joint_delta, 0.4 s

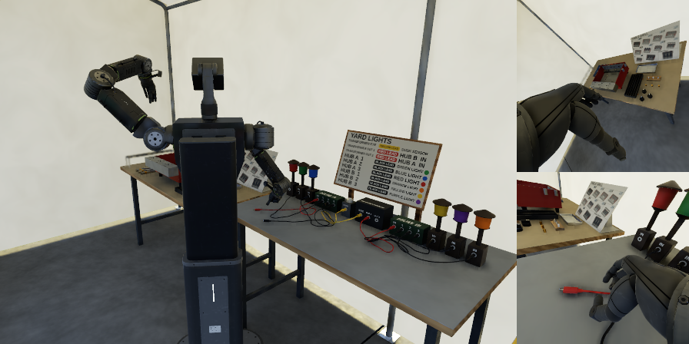R joints 84 -11 147 107 -21 -76 -106, 440 -275 870, 17 47 -87, 94 -34 0, 15, tips 14 20 91, 14 58 92, 5 37 62, -8 34 56, -17 32 50. L joints -8 131 35 97 117 -70 29, 480 306 1427, 0 0 -100, -100 0 0, 81, tips 13 10 103, 18 -89 104, 3 -90 105, -11 -90 102, -24 -88 86. Torso joints 851. Base. Camera -1325 -78 1570, 96 -8 -28, -8 -100 0

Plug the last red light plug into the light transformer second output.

R484516498435415500457501t500500500m500500500r500500500l500500500 L500499499502499501501500 T501 B500500500
